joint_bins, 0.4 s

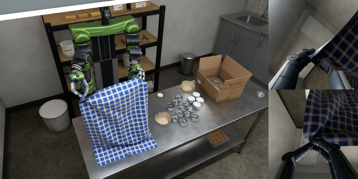R joints 11 63 107 -28 -104 -117, 711 -374 528, 79 4 -62, -14 98 -12, 0, tips 0 -8 144, 12 3 146, -12 4 147. L joints -22 52 113 7 -109 35, 711 -13 525, 99 -13 -1, -7 -50 -86, 0, tips 0 6 146, 12 -3 147, -12 -4 147. Torso joints 625. Camera 1586 -471 1241, -70 33 -63, 43 90 0

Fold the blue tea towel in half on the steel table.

121 83 183 96 118 85 0 128 128 128 128 128 128 128 128 128 137 74 180 184 132 161 0 128 128 128 128 128 128 128 128 128 128
